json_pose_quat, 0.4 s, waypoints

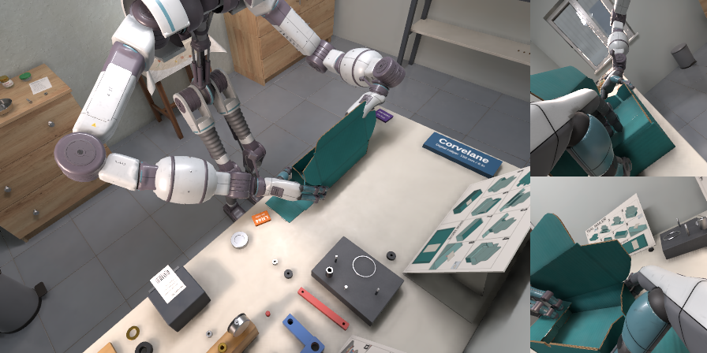R 606 -129 38, 3 89 -46, 100 -3 1, 119, tips 22 -14 150, 30 135 149, 6 131 154. L 632 116 67, 12 -29 -95, 9 95 -28, 49, tips 21 -23 153, 30 -92 154, 6 -93 154. Base. Camera 1032 -675 907, -49 41 -77, 73 67 -10
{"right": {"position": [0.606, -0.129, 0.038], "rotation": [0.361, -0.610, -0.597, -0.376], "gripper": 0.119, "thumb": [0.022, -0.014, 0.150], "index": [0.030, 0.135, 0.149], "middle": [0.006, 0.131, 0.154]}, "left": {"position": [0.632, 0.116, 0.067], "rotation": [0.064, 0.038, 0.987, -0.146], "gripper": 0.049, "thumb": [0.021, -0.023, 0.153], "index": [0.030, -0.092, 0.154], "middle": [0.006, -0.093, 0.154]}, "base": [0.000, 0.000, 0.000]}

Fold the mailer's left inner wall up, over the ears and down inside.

{"right": {"position": [0.606, -0.127, 0.036], "rotation": [0.364, -0.610, -0.598, -0.372], "gripper": 0.113, "thumb": [0.021, -0.008, 0.151], "index": [0.030, 0.130, 0.151], "middle": [0.006, 0.122, 0.155]}, "left": {"position": [0.632, 0.115, 0.060], "rotation": [0.066, 0.029, 0.997, -0.028], "gripper": 0.029, "thumb": [0.021, -0.030, 0.153], "index": [0.030, -0.088, 0.154], "middle": [0.006, -0.089, 0.154]}}
